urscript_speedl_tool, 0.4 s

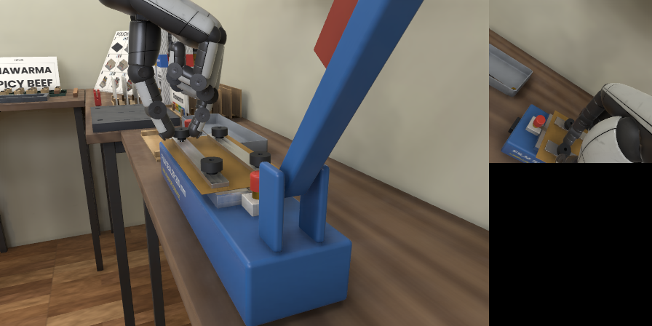R -84 101 484, -1 100 1, 96 0 29, 6, tips 22 47 177, 22 84 179, 10 64 89, -14 61 79, -32 59 72. Base. Camera 205, 0 31 95, 100 0 0

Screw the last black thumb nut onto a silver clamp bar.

speedl(in_tool([-0.002, -0.002, 0.000, -0.01, 0.01, 1.33]), a=5)
rq_move(255)
set_thumb([0.000, 0.000, 0.000])
set_index([0.000, 0.000, 0.000])
set_middle([0.000, 0.000, 0.000])
set_ring([0.000, 0.000, 0.000])
set_little([0.000, 0.000, 0.000])
set_base([0.000, 0.000, 0.000])
